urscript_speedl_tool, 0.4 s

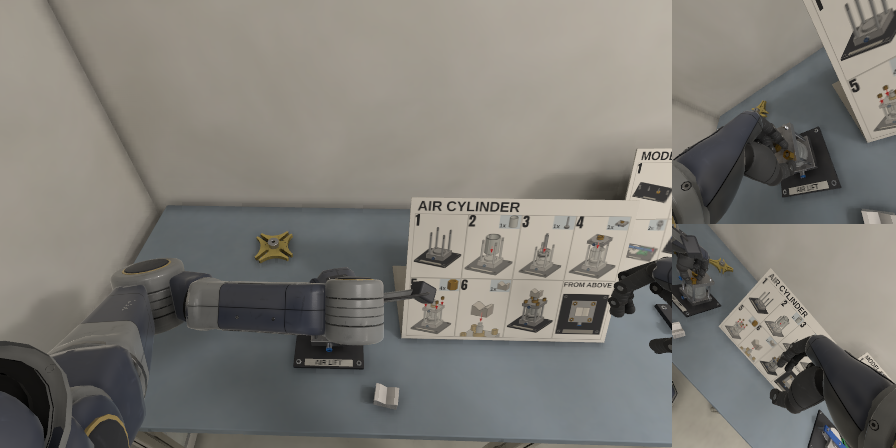R 378 377 199, 0 100 0, -26 0 97, 34, tips 15 22 125, 23 71 125, 6 71 125, -10 41 66, -21 39 60. L 14 538 309, 0 100 0, 19 0 -98, 10, tips 15 -29 124, 15 -66 126, 6 -43 74, -10 -40 66, -21 -39 60. Base. Head 15 45. Camera 667, 0 71 70, 100 0 0

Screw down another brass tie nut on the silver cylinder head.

speedl(in_tool([0.000, 0.000, 0.000, 0.00, 0.00, 0.00]), a=5) # right
rq_move(164) # right
set_thumb([0.000, 0.000, 0.000]) # right
set_index([0.000, 0.000, 0.000]) # right
set_middle([0.000, 0.000, 0.000]) # right
set_ring([0.000, 0.000, 0.000]) # right
set_little([0.000, 0.000, 0.000]) # right
speedl(in_tool([0.000, 0.001, 0.001, 0.00, 0.00, 0.02]), a=5) # left
rq_move(251) # left
set_thumb([0.000, -0.012, 0.000]) # left
set_index([0.003, 0.018, 0.000]) # left
set_middle([0.000, 0.000, 0.000]) # left
set_ring([0.000, 0.000, 0.000]) # left
set_little([0.000, 0.000, 0.000]) # left
set_base([0.000, 0.000, 0.000])
set_head([0.00, 0.00])
